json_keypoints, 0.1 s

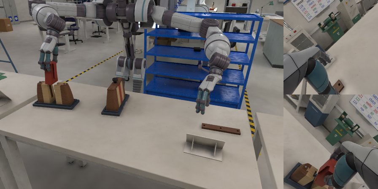R 767 -132 253, 2 -12 -99, 98 18 0, 47, tips 22 25 153, 30 92 154, 6 92 154. L 676 736 113, 18 4 -98, -96 23 -17, 108, tips 21 6 153, 30 -122 155, 6 -122 155. Base. Camera 1639 748 627, -84 -31 -44, -35 94 1
{"right": {"points": [764.4, -117.8, 371.6, 734.2, -138.3, 252.5, 800.0, -126.4, 252.6], "thumb": [21.7, 24.5, 152.9], "index": [30.1, 91.6, 154.3], "middle": [6.3, 92.0, 154.3]}, "left": {"points": [654.4, 730.9, 230.4, 615.0, 750.6, 101.7, 737.6, 720.6, 123.3], "thumb": [21.4, 6.2, 153.1], "index": [30.1, -121.9, 154.6], "middle": [5.6, -122.5, 154.6]}, "base": [0.0, 0.0, 0.000]}

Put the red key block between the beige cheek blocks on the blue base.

{"right": {"points": [763.9, -117.9, 370.6, 740.7, -137.1, 251.6, 792.0, -127.9, 251.5], "thumb": [25.2, 60.6, 142.4], "index": [29.5, 65.7, 147.3], "middle": [6.6, 77.3, 150.1]}, "left": {"points": [673.4, 791.4, 212.8, 618.2, 798.1, 88.6, 746.1, 790.8, 97.7], "thumb": [21.5, 6.0, 153.2], "index": [29.3, -122.5, 154.7], "middle": [5.6, -122.6, 154.6]}, "base": [-0.2, 0.1, 0.000]}
